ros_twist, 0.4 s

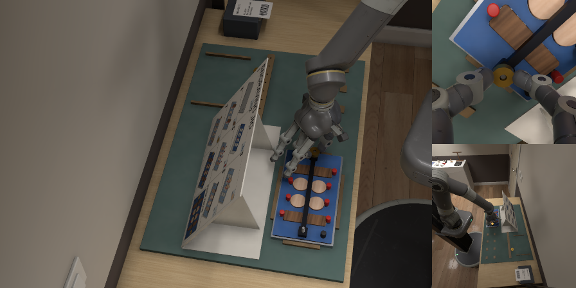R 376 156 67, 1 2 -100, 54 84 2, 21, tips 0 -24 176, 30 104 172, 0 20 178, -30 104 172. Base. Camera 36 1221 1487, 32 -53 -78, -88 -47 -4

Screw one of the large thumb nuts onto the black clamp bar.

twist: {linear: {x: 0.003, y: 0.001, z: 0.002}, angular: {x: 0.00, y: -0.02, z: -0.70}}
gripper: {position: 0.006}
thumb: {thumb_x: 0.000, thumb_y: 0.000, thumb_z: 0.000}
index: {index_x: 0.000, index_y: -0.011, index_z: 0.005}
middle: {middle_x: 0.000, middle_y: 0.000, middle_z: 0.000}
ring: {ring_x: 0.000, ring_y: -0.020, ring_z: 0.010}
cmd_vel: {linear: {x: 0.000, y: 0.000}, angular: {z: 0.000}}
